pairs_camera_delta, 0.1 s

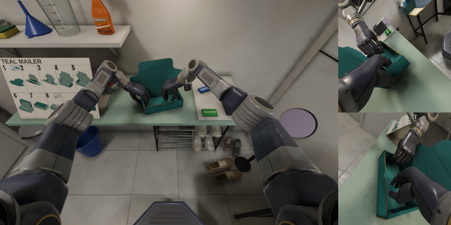R 2 -76 742, -4 63 78, -98 -16 9, 15, tips 15 32 124, 22 64 126, 4 61 125, -12 64 122, -28 68 110. L -157 -49 746, 8 66 75, -100 2 9, 5, tips 10 -48 121, 20 -70 125, 5 -65 125, -12 -61 121, -27 -64 109. Base. Head 0 49. Camera 560, 0 -66 -75

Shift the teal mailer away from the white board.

R: position x=+2 y=+20 z=-14 rotation rx=+0.1 ry=+0.0 rz=+0.1 grip=+13 thumb thumb_x=-1 thumb_y=-7 thumb_z=+1 index index_x=-1 index_y=+5 index_z=-1 middle middle_x=+0 middle_y=+8 middle_z=+1 ring ring_x=+0 ring_y=+5 ring_z=+0 little little_x=+0 little_y=+2 little_z=+0 | L: position x=-1 y=+7 z=+4 rotation rx=-0.4 ry=-0.3 rz=+0.7 grip=-5 thumb thumb_x=+0 thumb_y=-23 thumb_z=-13 index index_x=+0 index_y=+19 index_z=-5 middle middle_x=+0 middle_y=+9 middle_z=-3 ring ring_x=+1 ring_y=+3 ring_z=-1 little little_x=+0 little_y=-1 little_z=+0 | base forward=+0 left=+0 turn_left=+0.0
